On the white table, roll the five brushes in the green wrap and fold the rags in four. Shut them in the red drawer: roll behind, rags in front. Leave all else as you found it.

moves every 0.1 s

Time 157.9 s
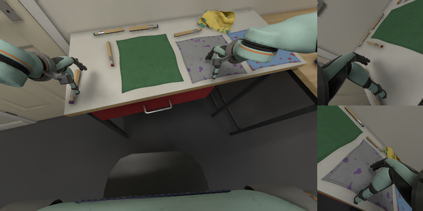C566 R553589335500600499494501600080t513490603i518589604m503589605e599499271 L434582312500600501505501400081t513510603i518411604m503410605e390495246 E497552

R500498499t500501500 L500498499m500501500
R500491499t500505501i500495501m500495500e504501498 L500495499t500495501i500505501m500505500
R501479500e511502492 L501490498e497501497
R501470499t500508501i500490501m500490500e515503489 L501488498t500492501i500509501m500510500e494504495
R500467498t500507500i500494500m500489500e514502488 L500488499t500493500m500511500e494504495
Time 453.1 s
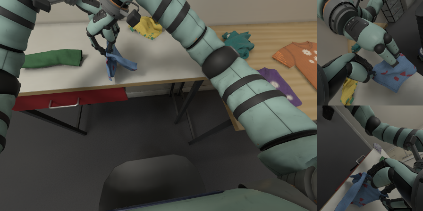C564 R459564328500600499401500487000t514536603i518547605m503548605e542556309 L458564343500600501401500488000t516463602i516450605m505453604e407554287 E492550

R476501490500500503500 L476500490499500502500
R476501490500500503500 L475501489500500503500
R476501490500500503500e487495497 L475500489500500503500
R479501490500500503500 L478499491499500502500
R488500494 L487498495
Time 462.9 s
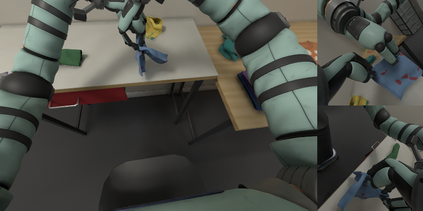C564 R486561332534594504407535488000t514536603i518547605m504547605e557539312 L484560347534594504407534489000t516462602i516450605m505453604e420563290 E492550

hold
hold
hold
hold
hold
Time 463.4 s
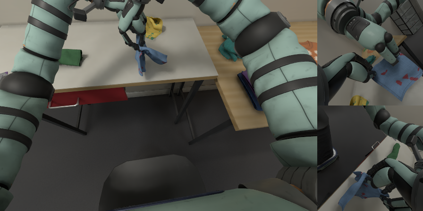C564 R486561332535594504407535488000t514536603i518547605m504547605e557539312 L484560347534594505407534489000t516462602i516450605m505453604e420563290 E492550

hold
hold
hold
hold
hold
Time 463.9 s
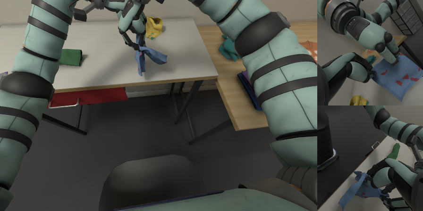C564 R486561332535594504407535488000t514536603i518547605m504547605e557539312 L484560347534594505407534489000t516462602i516450605m505453604e420563290 E492550

hold
hold
hold
hold
hold
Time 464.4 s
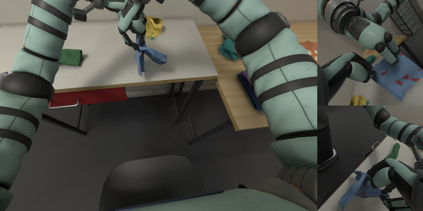C564 R486561332535594504407535487000t514536603i518547605m504547605e557539312 L484560347534594505407534489000t516462602i516450605m505453604e420563290 E492550

hold
hold
R500506499501500499500e496510500 L500507499501500499500
R499514498 L499515499501500498500
R498518498500500498500 L499519499500500497500
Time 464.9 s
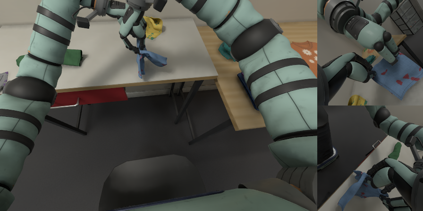C564 R486565332536593505407536488000t514536603i518547605m504547605e556542312 L484565347536593505407536489000t516462602i516450605m505453604e420566289 E492550

R497518498500500497500 L498518498
R491512497 L491511497501499498500
R484505496501500499500 L484504496
R481502496501500498500 L481501496500500498500
R482502496 L482501497
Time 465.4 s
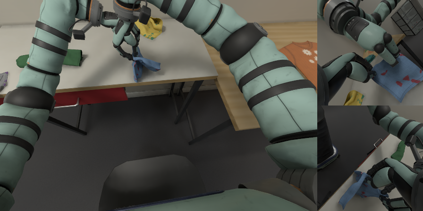C564 R479571331540592505409540488000t514536603i518547605m504547605e550544312 L478570346539592506409540489000t516462602i516450605m505453604e416572285 E492550

R483502496500500499500 L482501497500500499500
R484501497500500499500 L484501497500500499500
R490500497 L490499498
hold
L501499499
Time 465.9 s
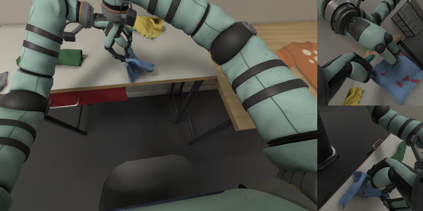C564 R474571330541591505410541488000t514536603i518547605m504547605e544543311 L472570346541591506410541489000t516462602i516450605m505453604e412573283 E492550

hold
hold
hold
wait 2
R461501494 L462499493
R425505490 L426503488
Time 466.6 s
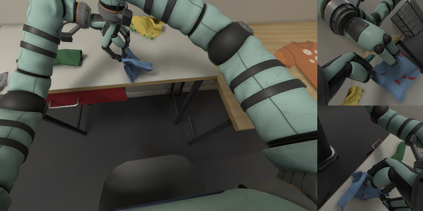C564 R466572329540592504409540488000t514536603i518547605m504547605e536542309 L465571345540591506409540488000t516462602i516450605m505453604e407573281 E492550

R428519487 L429517487
R455530489 L453530490
R483521495 L481522496
R499506499 L499506499
hold
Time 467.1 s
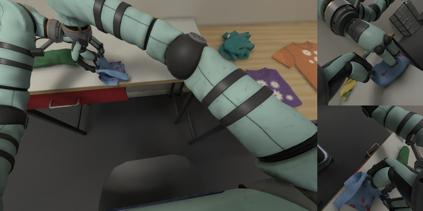C564 R446582326541591504410541488000t514536603i518547605m504547605e517543300 L445580341541591506410541489000t516462602i516450605m505453604e399576273 E492550

R501498498501500500500
hold
hold
hold
hold
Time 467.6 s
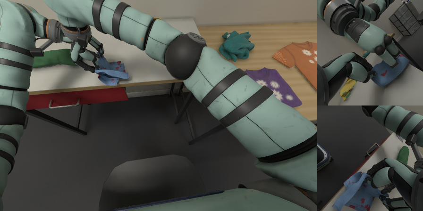C564 R446582326541591505410541488000t514536603i518547605m504547605e516543300 L445580341541591506409541489000t516462602i516450605m505453604e399576273 E492550

R503498499 L503498500
hold
hold
hold
R498504496500500502500 L496505496501500499500
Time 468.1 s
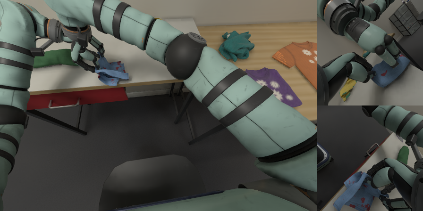C564 R446582326541591505410541488000t514536603i518547605m504547605e516543300 L445580341541591506410541489000t516462602i516450605m505453604e399576273 E492550

R494510493500500504500 L492512494
R492514493499500505500 L490515493500500499500e501511494
R492514494499500505500 L490513494
R493513493499500505500 L492511494500500499500
R494511492500500505500 L493510493500500498500
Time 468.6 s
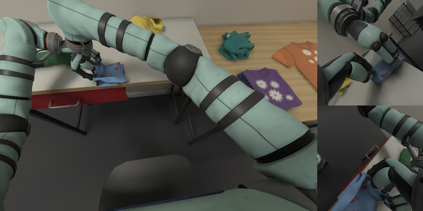C564 R441590323533594504406533488000t514536603i518547605m504547605e517549300 L439588338543590506411544489000t516462602i516450605m505453604e398581269 E492550

R494511492500500505500 L493510493500500498500
R494509493499500505500 L494510493501500498500
R497505495 L497506495
hold
hold
hold
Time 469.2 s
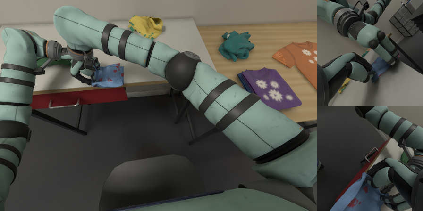C564 R438594321528596503405528487000t514536603i518547605m504547605e517554300 L437592336545589507412546489000t516462602i516450605m505453604e397584265 E492550

hold
hold
R503499497500500502500 L502498497
R504498494500500503500 L503498495
R504498493500500503500 L503498495
R503498494500500503500t504529483 L502497495t502474485
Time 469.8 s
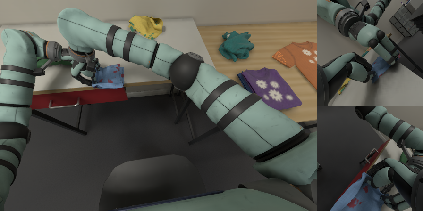C564 R439593320524597503404525487000t514536603i518547605m504547605e520556301 L437592335545589507412546489000t516462602i516450605m505453604e396585264 E492550

R502497496499500502500t502522489i499483492m500492496 L501497496t500481491i501518493m499506497
R500496498499500502500t500506498i499494498m500498499 L499497498t498498499i501507498m499500500
R500496499t500490501i501506500m500506500 L499497500t497512502i500497500m499494501
R501496498t500493502i502503500m501503501 L500497500t495510502i498499500m500497501
R501496498t500486502i502509500m501509501 L500497499t495516502i498492501m500491501
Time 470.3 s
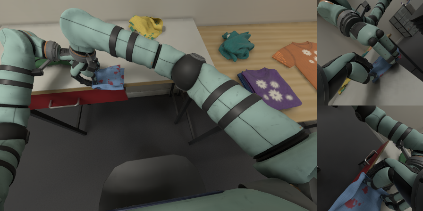C564 R439592319522598502403522487007t513531604i517550605m503551605e522556302 L437592335545589507412546489008t514470604i518449605m503449605e396585264 E492550

R501497498500500501500t500488501i501509501m500508501 Lt498512501i499492500m500492500
Rt500492500i500507500 L501497499t499507500m500494500
R501497499500500501500t500500499i499500500m499500500 L501497499t501500500i501500500m500500499
R498493500500500503500t500498500i500502500m500502500 L498492499499500501500t501501500i501498500m500498500
R496488500499500506500 L496487499499500503500t501502500
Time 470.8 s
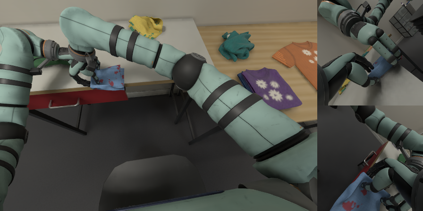C564 R438591319519598502403519487022t513522604i517557605m503557606e522556302 L436590335545589506412545489024t513479605i518443605m503442605e395584264 E492550

R495485499499500508500t500496500i500504500m500504500 L495486499500500504500t500503500i500497500m500497500
R496485499499500508500t500498500i500502500m500502500 L495486500500500504500
R498483501499500507500t500497500i500503500m500503500 L497483501499500506500t500502500i500498500m500498500
R500481504499500507500i500502500 L500480502499500509500t500503500i500497500m500498500
R501479505500500506500t500497500i500503500m500503500 L501479504499500510500m500498500
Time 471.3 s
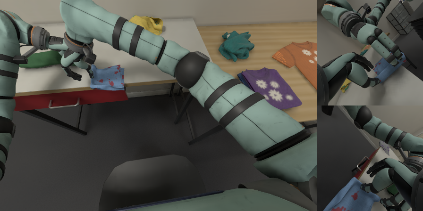C564 R435583320505600500401505487031t513517605i518561606m503562606e524556303 L433582335535594505407535488031t513482605i518439605m503439605e392576267 E492550

R502481504500500505500 L501481505499500510500m500498500
R502488501499500504500 L502487502499500506500
hold
R501498499500500500500
hold
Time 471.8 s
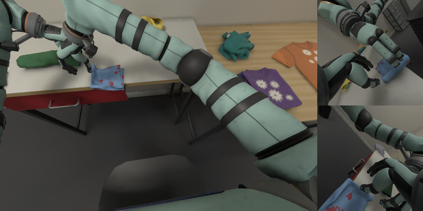C564 R435578321500600499401500487035t512516605i518563606m503564606e525555304 L433577337526596504404526488035t513484605i518437605m503437605e391570270 E492550

R503498499500501500500t500499500i500501500m500501500 L501498499500499500500t500502500i500498500m500499500
R514495503500506500500 L501495501500494501500
R526492508500512500500t500498500i500502500m500502500 L500491502500489502500t500503500i500498500m500498500
R532491510500514500500 L499490503499486503500t500502500
R532491510500514500500t500498500i500502500 L498490503499486503500t500502500i500498500m500498500
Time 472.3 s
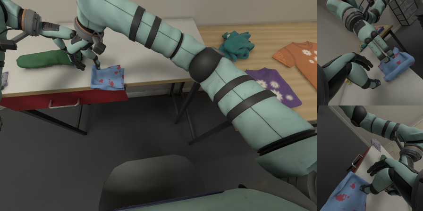C564 R444575324500600500400500502038t512514604i518565606m503565606e535555308 L433575338523597506406524474039t512487605i518435605m503435605e390569269 E492550

R530491510500514500500t500498500i500502500m500502500 L497490503499486503500m500498500
R530490510500514500500t500498500 L498490502499486503500t500502500i500497500m500498500
R530489510500514500500t500497500i500502500m500502500 L498490502499486503500t500502500m500498500e498499499
R531489511500514499500 L499490503499485502500t500502500m500498500e499499500
R534492516500515500500i500502500m500502500 L504493507499484502500
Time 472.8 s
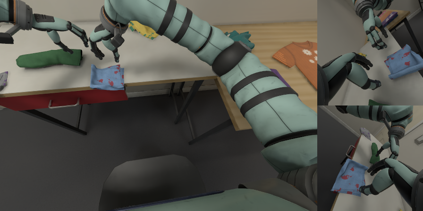C564 R460571331500600500404500529044t512511605i518567606m503568606e551553311 L431570340515598509416518449044t512489605i518432605m503432605e387567267 E492550

R536494520500517501500t501498500e528500501 L508495510499483502500t500502500i500499500
R539496521500518500500e528502499 L511497512499482502500m500499500
R540497521500518500500i500501500 L512497512499482501500i500499500m500499500
R538498520500518500500t500499500 L512497512499482501500
R536498520501518500500i500501500m500501500 L511497512498482502500t500501500i500499500m500499500
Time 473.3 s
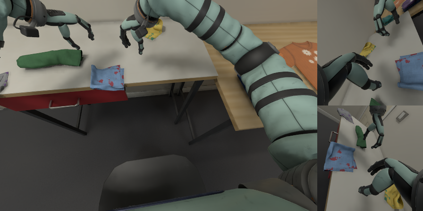C564 R481569343499600501419499559047t513509605i518569606m503569606e567553311 L436569348509599510438514423047t512491605i518431605m503431605e389565270 E492550

R535498522501518500500i500501500 L511497511498482502500
R535499524501518501500t500499500i500501500m500502500 L512497510499482501500i500498500m500499500
R535498523501518501500i500501500 L511498511499482501500m500499500
R534497521501518500500 L511498512499482502500
R530498519500519500500 L515498510499482501500
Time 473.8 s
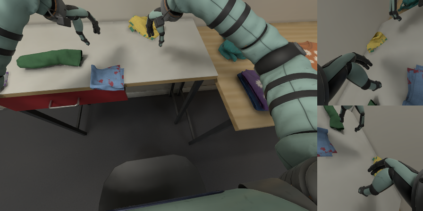C564 R500569356498600502444497583049t513508605i518570606m503571606e580551309 L442569355503600509467509406049t512491605i518429605m503430605e394561276 E492550

R526499518501519500500 L518499509499481501500
R524499518501519500500 L519500508499481500500
R525500517501519500500 L519500508499481500500e523497517
R525500516501519500500 L518500509499481500500
R523499515501517499500 L516500508499483500500
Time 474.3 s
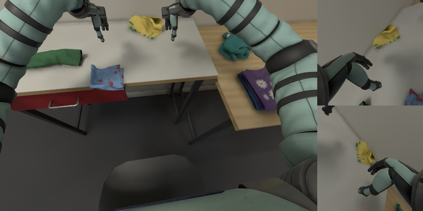C564 R515569367498600504478496597049t513508605i518570606m503571606e584549307 L451570361500600506503506400049t512491605i518429605m503430605e404557285 E492550

R514499508501510499500 L510499504500490501500
R504499501501504500500 L503498500
L500498498500499500500
L499498498
R500498499
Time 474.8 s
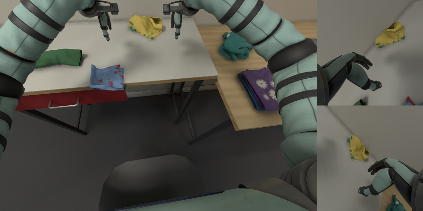C564 R518570369499600505487495599049t513508605i518570606m503571606e584548307 L454570362499600505513506401049t512491605i518429605m503430605e408555287 E492550

hold
hold
R499498498 L499499498
R498498498
hold
hold
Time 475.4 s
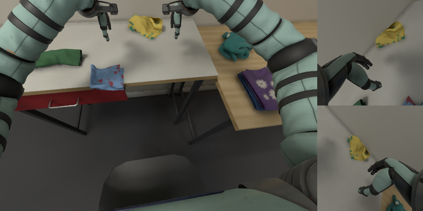C564 R518570369499600505487495599049t513508605i518570606m503571606e584548307 L454570362499600505513506401049t512491605i518429605m503430605e408556287 E492550

hold
B503500500
B514499500
B527497500
B537496501
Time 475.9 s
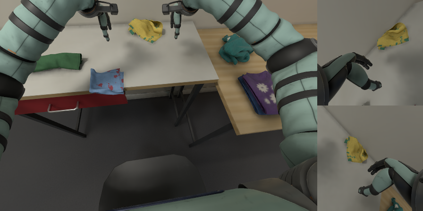C563 R518569370499600505487494599049t513508605i518570606m503571606e584548307 L453570363499600506513506401049t512491605i518429605m503430605e408556287 E492550

B543496501
B542496500
B534497500
B521498500
hold
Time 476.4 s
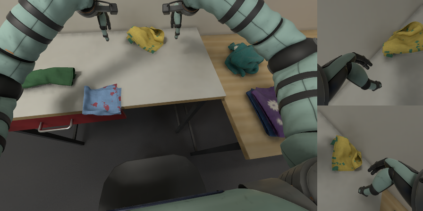C564 R518570368499600505487495599049t513508605i518570606m503571606e585547304 L454570361499600505513505401049t512491605i518429605m503430605e408555284 E492550

hold
hold
hold
hold
hold
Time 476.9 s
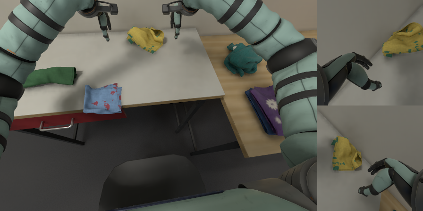C564 R518570369499600505487495599049t513508605i518570606m503571606e584548307 L454570362499600505513505401049t512491605i518429605m503430605e408556287 E492550

hold
hold
R487505500500499500500t500501500 L495499499500498500500t501499500i500501500
R474514503499498500500t500507500i500496500m500497500 L491502503499497500500t501494500i500504500m500502500
R468516503498497500500t500502500i500498500 L488504505499496500500t500498500i500503500
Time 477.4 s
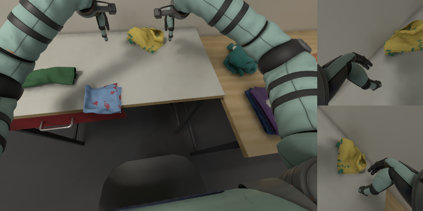C564 R510574370499600503485496599045t513511605i518569606m503570606e579550309 L451571363498600504516505401045t513489605i518431605m503430605e407556287 E492550

R468514502499497500500t500505500i500495500m500495500 L488502505500496500500t500494500i500504500m500502500
R469514500499498500500t500504500i500495500m500494500 L488501504500496500500t501485498i499510499m500506499
R471515498499498500500i500495500 L489501503499496500500t500499500i500501500m500501500
R480517499t500509499i500494499m500496499 L494500501i500499500m500502500
R490518500t500501500i500499500m500499500 L499499499500499500500
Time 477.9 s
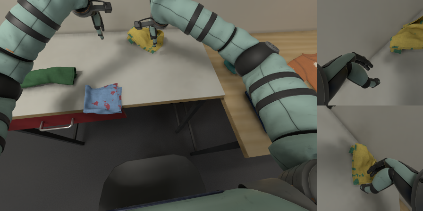C564 R496583371500600501482499598031t513518604i518561605m503563605e566554311 L446572365499600503522503402038t513485604i518435605m503434605e407556286 E492550

R495519499
R495519498 L501498499
R497511498
hold
hold
hold
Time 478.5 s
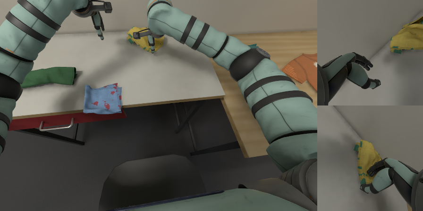C564 R494590371499600501482498598034t513516605i518563606m503563606e565558310 L446572365498600503522504402040t513486605i518434605m503434605e407556286 E492550

R500498499
hold
hold
L501498499
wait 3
R501501500
R501504502
R501506503
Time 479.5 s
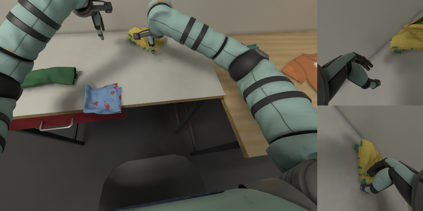C564 R494592372499600501482498598034t513516605i518563606m503563606e564558310 L446572366498600503522504402040t513486605i518434605m503434605e407556287 E492550

R501505502
R501504500
R502502499
R501501499
R501501498
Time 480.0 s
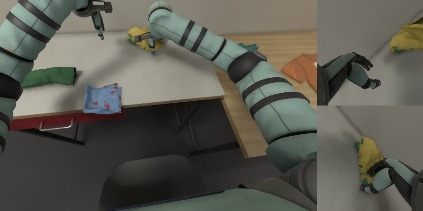C564 R495594372499600501482498598034t513516605i518563606m503563606e564560310 L446572366498600503522504402040t513486605i518434605m503434605e407556287 E492550

R501502498
R501502498
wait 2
Rm500499499
hold
Rt500501500i500497500m500497500
